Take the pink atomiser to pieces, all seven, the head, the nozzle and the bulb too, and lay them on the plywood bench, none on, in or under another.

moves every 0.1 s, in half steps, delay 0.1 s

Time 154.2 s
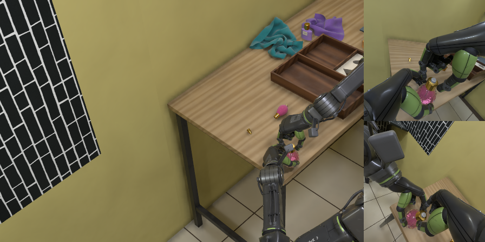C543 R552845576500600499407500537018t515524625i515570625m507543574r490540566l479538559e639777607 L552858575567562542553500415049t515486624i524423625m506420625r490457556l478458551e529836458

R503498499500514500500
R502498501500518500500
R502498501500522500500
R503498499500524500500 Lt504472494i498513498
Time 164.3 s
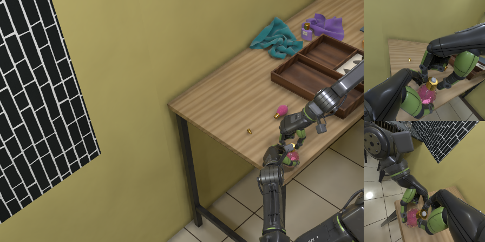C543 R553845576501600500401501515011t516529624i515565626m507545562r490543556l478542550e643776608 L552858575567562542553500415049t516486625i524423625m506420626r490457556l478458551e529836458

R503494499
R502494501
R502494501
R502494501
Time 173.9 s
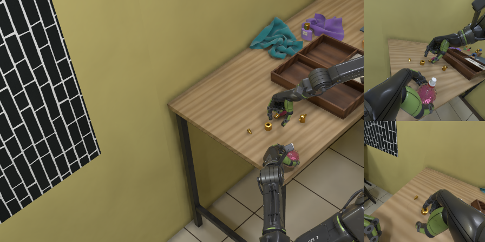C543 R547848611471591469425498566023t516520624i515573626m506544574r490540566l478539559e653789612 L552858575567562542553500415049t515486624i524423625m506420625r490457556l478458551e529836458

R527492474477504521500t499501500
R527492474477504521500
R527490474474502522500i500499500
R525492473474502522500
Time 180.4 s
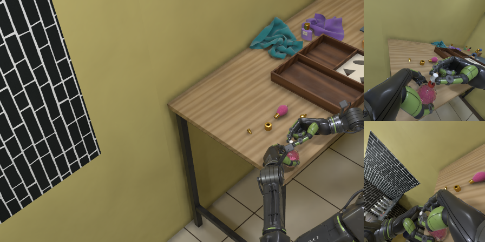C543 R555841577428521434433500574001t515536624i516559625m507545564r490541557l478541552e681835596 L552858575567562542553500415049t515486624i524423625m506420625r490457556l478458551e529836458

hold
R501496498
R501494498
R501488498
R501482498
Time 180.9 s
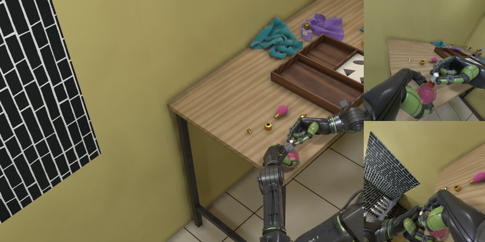C543 R555841577428521434433500574001t515536624i516559625m507545564r490541557l478541552e681835596 L552858575567562542553500415049t515486624i524423625m506420625r490457556l478458551e529836458

R501480498
R501480498
R503478499
R501476498
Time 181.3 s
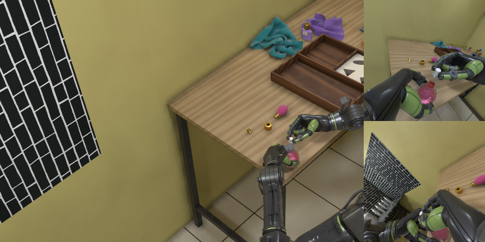C543 R555837577428520434433500574001t515536624i516559625m507545564r490541557l478541552e681834596 L552858575567562542553500415049t515486624i524423625m506420625r490457556l478458551e529836458

R501478498
R501478498 Lt501472493i498513498
R501478498
R503476499
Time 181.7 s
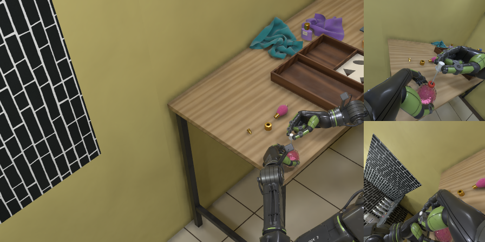C543 R554832577428521434433500574001t515536624i516559625m507545564r490541557l478541552e681833597 L552858575567562542553500415049t515486624i524423625m506420625r490457556l478458551e529836458

R503478499
R503482497
R501486496
R501492498
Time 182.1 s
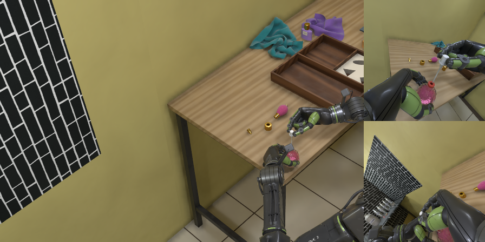C543 R555828577428521434433500574001t515536624i516559625m507545564r490541557l478541552e680832598 L552858575567562542553500415049t514486624i524423625m506420625r490457556l478458551e529836458

R501496498
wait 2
R502498501
R502498505503500497500
R504498512505500493500
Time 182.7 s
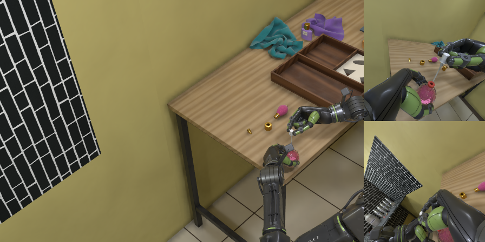C543 R555828577428521434433500574001t515536624i516559625m507545564r490541557l478541552e680832598 L552858575567562542553500415049t514485624i524423625m506420625r490457556l478458551e529836458

R504498517507500492500
R506498524510500491500
R508498529511500487500 Lt503472494m500515496
R507498533515502482500
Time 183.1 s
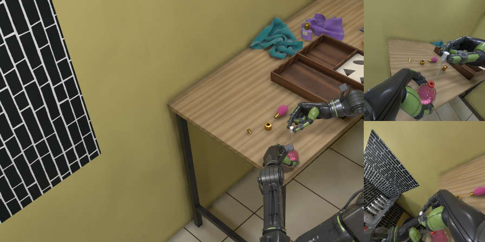C543 R555828582429530436433500574001t515536624i516559625m507545564r490541557l478541552e681826602 L552858575567562542553500415049t514486624i524423625m506420625r490457556l478458551e529836458

R504502534519500479500
R498508527519500479500
R493514519521500478500
R490518515522500476500
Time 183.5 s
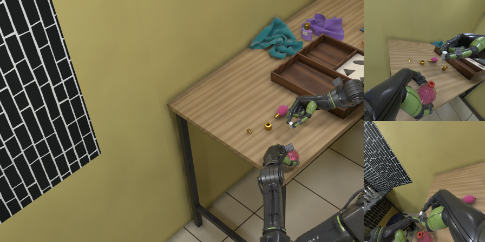C543 R556831589435548441433500574001t515536624i516559625m507545564r490541557l478541552e680817607 L552858575567562542553500415049t515486624i524423625m506420625r490457556l478458551e529836458

R490520515520500476500
R490520515519500478500
R490518515521500478500
R490518513521500478500
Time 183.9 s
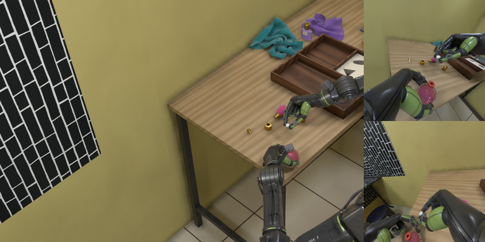C543 R553836593445568450433501574001t515536624i516559625m507545564r490541557l478541552e673813609 L552858575567562542553500415049t515486624i524423625m506420625r490457556l478458551e529836458

R491516512522500476500
R491518512522500476500
R490518513521500478500t502508498i501494498r500501500
R490520513521500478500
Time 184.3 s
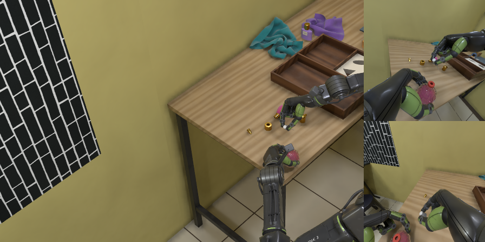C543 R552841596459583463433500574001t515536624i516559625m507545564r490541557l478541552e665809610 L552858575567562542553500415049t515486624i524423625m506420625r490457556l478458551e529836458

R489520513520500476500
R489520513520500476500
R489520513521500478500
R490520515521502478500
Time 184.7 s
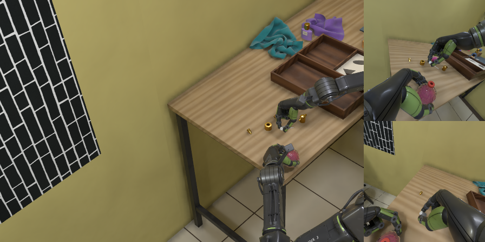C543 R550847600475594476433501574000t516537624i516560625m507545564r490542558l478541552e655806610 L552858575567562542553500415049t515486624i524423625m506420625r490457556l478458551e529836458

R490522513521502478500
R492526510521500478500
R492530503519500479500
R493528502515500482500
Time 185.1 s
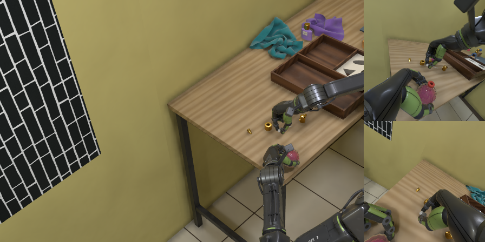C543 R548853604491599491433500574000t516537624i516560625m507545564r490542558l478541552e646804607 L552858575567562542553500415049t515486624i524423625m506420625r490457556l478458551e529836458

R495526502514500486500
R497520501511500489500
R498516499508500490500
R498510499507500494500
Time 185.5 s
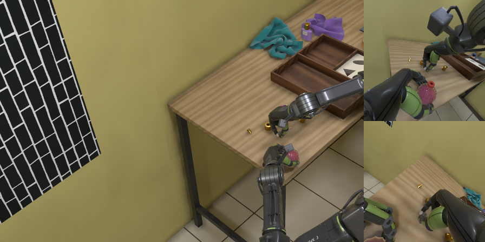C543 R547859604501600501433500574000t516537624i516560625m507545564r490542558l478541552e639804604 L552858575567562542553500415049t515486624i524423625m506420625r490457556l478458551e529836458

R500504500
R502500501503500499500
hold
hold
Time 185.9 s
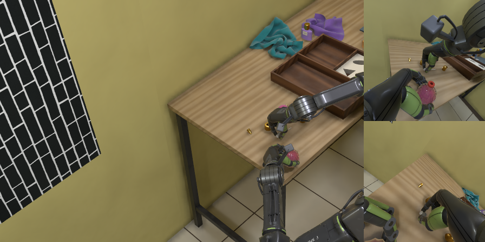C543 R546860605504600503433500574000t516537624i516560625m507545564r490542558l478541552e636804603 L552858575567562542553500415049t515486624i524423625m506420625r490457556l478458551e529836458

R503498499
R503500499t500507498i501492498
R503502499
R503502499
R501502498
R503502499
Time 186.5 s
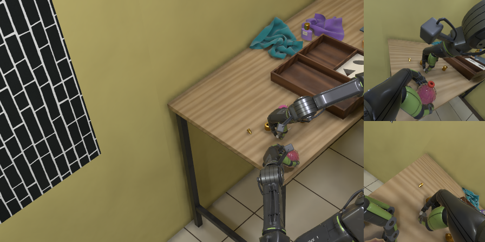C543 R546861605504600504433500574000t515537624i516560625m507545564r490542558l478541552e636804603 L552858575567562542553500415049t515486624i524423625m506420625r490457556l478458551e529836458

R503502499
R502502501
R502502501
R503502499
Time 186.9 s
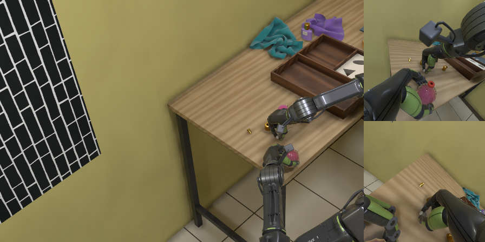C543 R546862605504600504433500574000t515537624i516560625m507545564r490542558l478541552e636804603 L552858575567562542553500415049t515486624i524423625m506420625r490457556l478458551e529836458

R503502499
hold
R502502501
R502504501
